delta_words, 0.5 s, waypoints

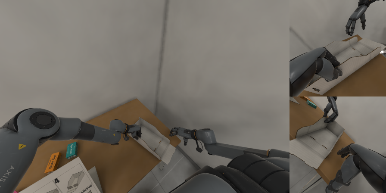R 247 705 356, -13 99 10, -78 -16 60, 96, tips 16 -13 122, 29 105 124, 6 106 125, -18 104 122. L -49 682 356, 19 97 -17, -71 1 -71, 0, tips 17 -38 123, 24 -52 125, 6 -50 123, -13 -48 121. Base. Camera 759, 0 64 77, 100 0 0

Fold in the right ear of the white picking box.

R left 7 down 16 near 14 tipaway 0t500500500i500502500m500502500r500503499 L down 9 tipaway 0t506459476i498525486m500510494r501505497 B500500500
